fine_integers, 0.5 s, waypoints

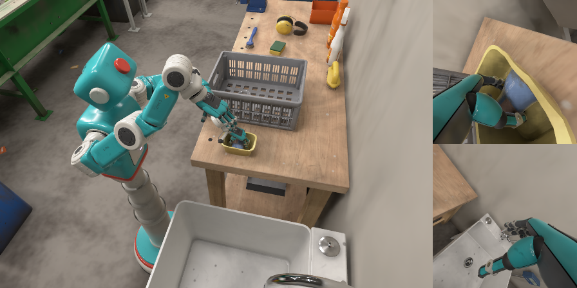R 411 -65 1308, 0 0 -100, 100 0 0, 63, tips 10 -8 81, 14 69 82, 3 70 83, -8 70 80, -19 69 68. L 410 204 900, -9 9 -99, -99 -6 8, 51, tips 10 -3 82, 15 -67 83, 4 -59 83, -6 -27 43, -14 -25 39. Camera 548 -521 1802, -20 61 -77, 97 24 -5
41102,-6523,130807,-22211,-22213,71,6340,983,-762,8133,1394,6941,8211,260,6984,8273,-829,7005,8028,-1858,6864,6762,41012,20364,90026,-22800,21474,1979,5093,1045,-260,8221,1511,-6739,8283,446,-5947,8284,-637,-2673,4330,-1396,-2530,3884

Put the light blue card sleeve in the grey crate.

41118,-6555,130826,-22207,-22219,68,6340,983,-761,8133,1394,6941,8211,259,6984,8272,-829,7005,8029,-1858,6864,6762,41014,20363,91426,-22694,21602,1849,2991,1045,-2347,8028,1497,-5786,8525,351,-4662,8083,-635,-2674,3998,-1322,-2530,3608
